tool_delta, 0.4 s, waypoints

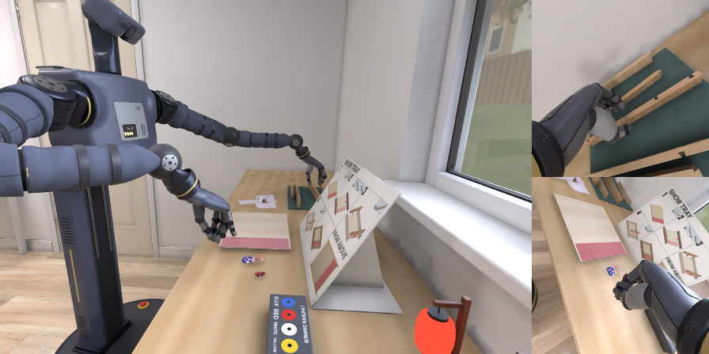R -129 296 603, 0 100 0, 81 0 59, 0, tips 15 46 122, 21 52 126, 6 49 125, -12 51 122, -28 87 110. L 246 331 1258, -1 100 0, -100 -1 -1, 33, tips 15 -23 124, 21 -71 125, 4 -71 125, -13 -72 122, -28 -74 109. Base. Camera 408, 0 24 97, 100 -2 0

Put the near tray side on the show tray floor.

R500500500500500500501t505528483i498479491m499492495r500501500l500501500 L503494514501500498502t500501500i500500500m500500500r500500500l500501500 B500500500
